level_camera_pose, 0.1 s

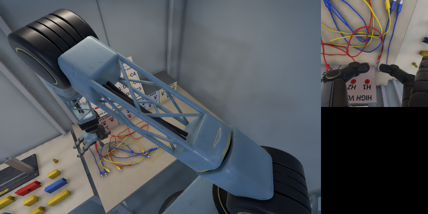R -393 823 451, -17 98 14, -79 -5 -61, 23, tips 0 -25 157, 30 125 157, 0 22 160, -30 125 157. Camera 952, 0 75 67, 100 0 0
R402706363483598514421495439023t500500500i500500500m500500500r500500500

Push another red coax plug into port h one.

R391709367474595520422492438024
